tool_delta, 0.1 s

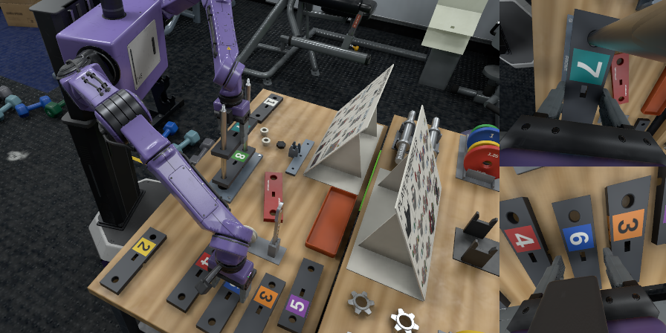R -10 846 449, 0 100 0, 88 1 -48, 70. L -15 718 882, 8 100 -3, 89 -9 -44, 58. Base. Camera 1631, 3 69 72, 100 -5 0

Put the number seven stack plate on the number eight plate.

R500499499500500500500 L500495523500500501490
